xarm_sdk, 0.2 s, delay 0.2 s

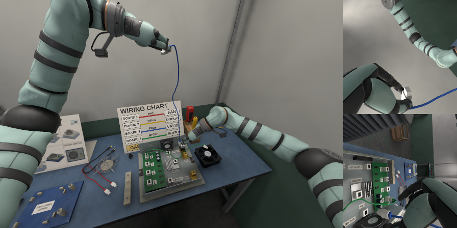R 525 -64 208, 43 32 -84, -63 78 -3, 32, tips 13 9 104, 13 70 105, 6 36 63. L 497 32 612, 71 -58 -41, 63 77 0, 5, tips 12 -26 104, 13 -50 105, 5 -38 53. Base. Camera 124 2 643, 82 3 -57, 3 -100 0
right.set_servo_cartesian([525.2, -63.7, 208.2, -178.2, 32.7, -140.1])
right.set_gripper_position(335)
right.move_thumb(12.6, 8.7, 104.1)
right.move_index(12.9, 70.0, 105.0)
right.move_middle(5.6, 36.1, 62.5)
left.set_servo_cartesian([496.6, 32.0, 612.0, 179.8, 65.9, 140.4])
left.set_gripper_position(56)
left.move_thumb(12.5, -26.2, 104.3)
left.move_index(13.1, -50.4, 105.0)
left.move_middle(5.1, -37.8, 52.8)
base.move(0.0, 0.0, 0.0)

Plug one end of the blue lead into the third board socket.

right.set_servo_cartesian([539.0, -36.7, 181.1, -180.3, 31.9, -142.0])
right.set_gripper_position(147)
right.move_thumb(13.6, 23.8, 103.2)
right.move_index(13.9, 55.2, 104.1)
right.move_middle(5.7, 36.3, 60.0)
left.set_servo_cartesian([496.8, 32.4, 612.0, 179.9, 65.9, 140.5])
left.set_gripper_position(0)
left.move_thumb(12.4, -33.2, 102.4)
left.move_index(14.2, -42.9, 102.7)
left.move_middle(5.1, -37.9, 52.8)
base.move(0.0, 0.1, 0.0)
